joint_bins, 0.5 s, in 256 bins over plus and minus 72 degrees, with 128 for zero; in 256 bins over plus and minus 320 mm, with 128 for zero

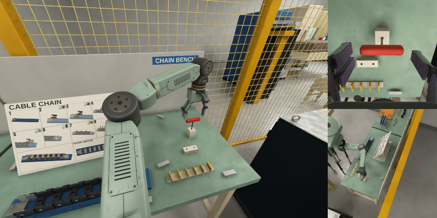R joints -2 113 84 75 70 101 109, 674 -357 148, 1 -1 -100, -10 -99 1, 94. Torso joints 609. Base. Head -20 31. Camera 240 -31 502, 80 -29 -52, -34 -94 0

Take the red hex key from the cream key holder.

126 125 130 134 130 124 126 199 128 128 128 128 128 128
